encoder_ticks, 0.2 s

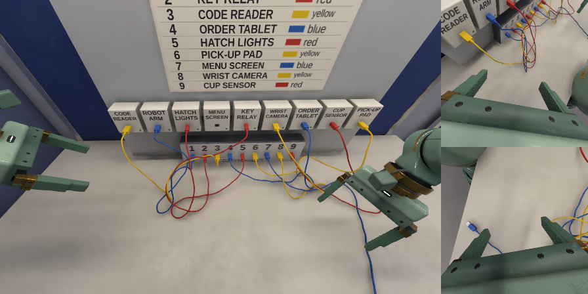R joints -14 90 18 133 135 -91 -51, 312 -299 117, -13 39 -91, 90 44 6, 108. L joints 88 90 -69 126 135 -73 -10, 417 286 221, 29 -58 -76, -90 -45 0, 110. Torso joints 279. Base. Head -3 44. Camera 172 -4 498, 72 -4 -70, -5 -100 0
1885,3067,2248,3560,3582,1016,1471,108,3051,3071,1258,3485,3581,1223,1929,110,279,0,0,2048,2013,2550

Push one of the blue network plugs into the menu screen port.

1931,3022,2195,3566,3601,892,1426,108,3051,3070,1258,3485,3581,1223,1931,110,279,0,0,2048,2013,2549
